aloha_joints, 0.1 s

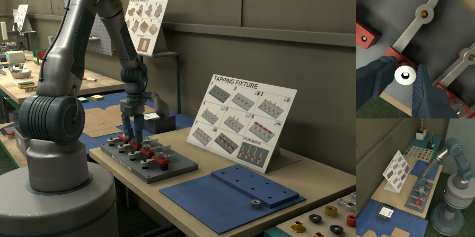R joints -30 28 121 0 32 -167, 428 225 67, 0 0 -100, 28 -96 0, 26. Torso joints 225. Base. Camera -344 -984 560, 60 75 -28, 78 -63 -3
[-0.515, 0.487, 2.104, -0.001, 0.551, -2.912, 0.29, 0.225, 0.000, 0.000, 0.000]

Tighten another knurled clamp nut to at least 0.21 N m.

[-0.517, 0.484, 2.111, 0.000, 0.548, -2.694, 0.00, 0.225, 0.000, 0.000, 0.000]
